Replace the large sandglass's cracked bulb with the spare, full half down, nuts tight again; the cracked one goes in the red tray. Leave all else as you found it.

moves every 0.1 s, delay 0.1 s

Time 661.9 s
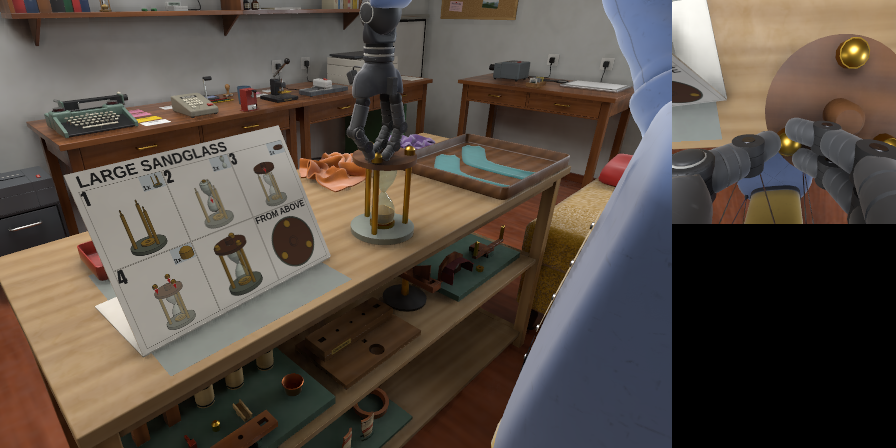C526 R522567481499600500584501553007t500485675i515510675m485519678e629457503

R500502499500538499500e497505504
R500502498500537500500i500509503e499500500
R500502498500537500500
R500502498499538500500m500493497e499507506
R500502499499538500500i500508503
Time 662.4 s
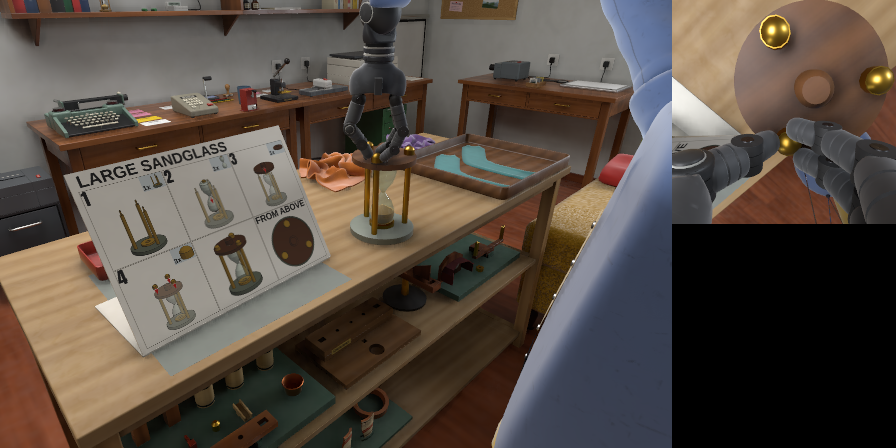C526 R523567481499600500599501487009t500485675i515511675m485520678e629458504

R501502498500537500500
R501502498500537500500
R500502498500538500500e499508507
R500502498500538500500
R500502498500537500500e500504503
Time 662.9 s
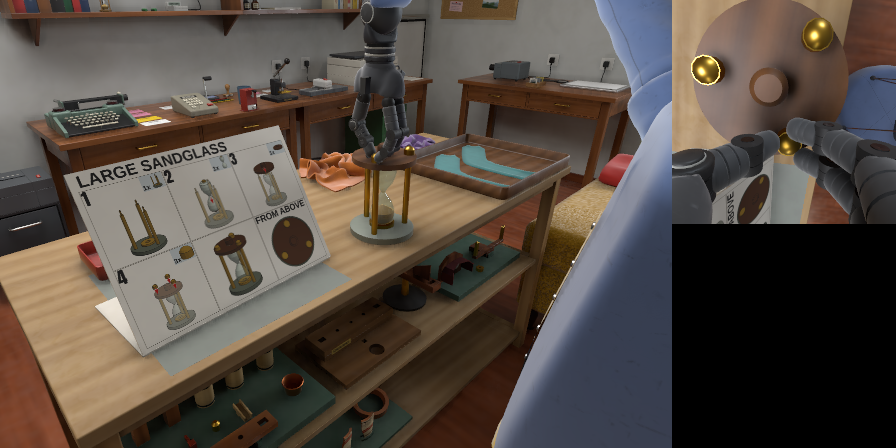C526 R523567482500600500568501427009t500485675i515512675m485520678e629461507

R499501498499537500500e502494495
R499501498500538500500e502495496
R500502498500538500500i500507503
R500502498500537500500i500506503e502508507
R500502498500537500500
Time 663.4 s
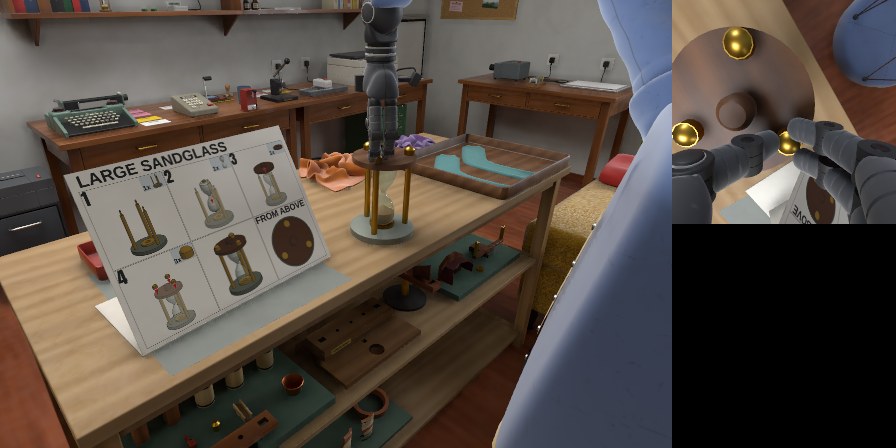C526 R524567482500600500506500400009t500485675i515512675m485520678e629461506

R499502498500538500500e500507507
R499502498500538501500e501504504
R499502498501538501500e503494495
R499502499501538500500e502495495
R499502499500537500500
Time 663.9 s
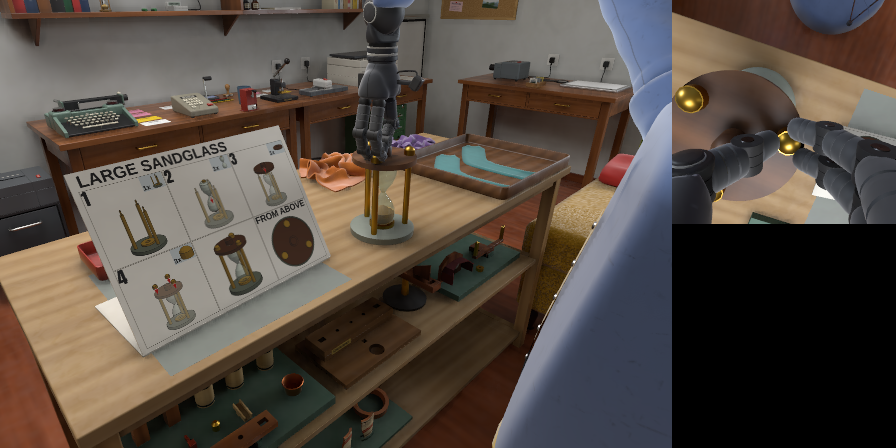C526 R524567481500600500441500420009t500485675i515512676m485519678e630461506

R499502499500537500500e501507506
R500502499501538500500
R499502499501538500500
R499502499500538500500e500504504
R499502499500538500500e501498499
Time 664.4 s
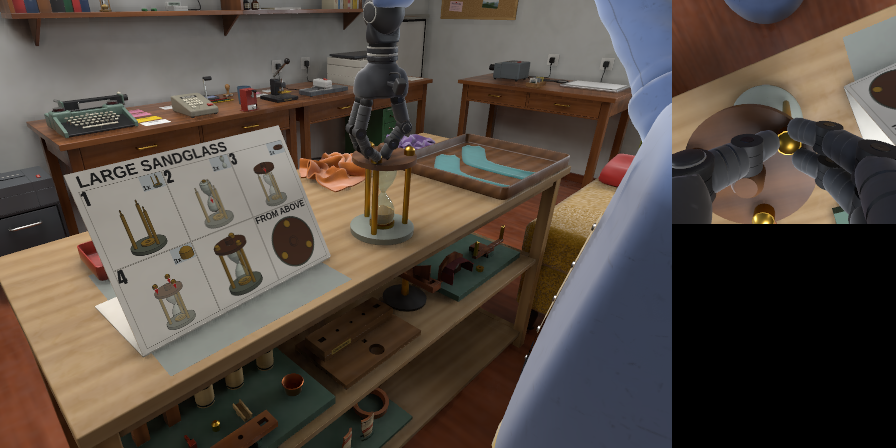C526 R524567480500600500403500476009t500484676i515512676m485519677e630463508

R499502499501538500500
R499502500501538500500e499505504
R499502500501538500500
R499502500501533500500
R500502500500526500500e499505505
